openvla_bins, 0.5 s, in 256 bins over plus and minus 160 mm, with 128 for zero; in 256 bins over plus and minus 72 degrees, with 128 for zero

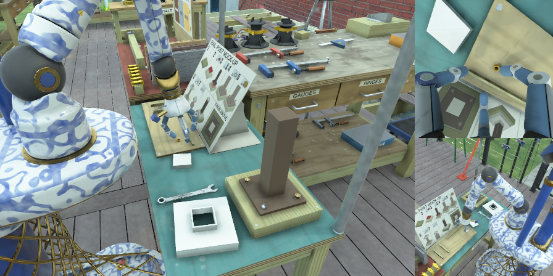R -79 -12 975, 21 83 52, -30 -45 84, 64, tips 0 -40 142, 35 20 142, -35 20 141. Base. Camera 1349, -2 -82 -57

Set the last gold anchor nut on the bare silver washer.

108 130 135 129 104 132 58 128 138 121 115 120 120 140 120 121 128 128 128
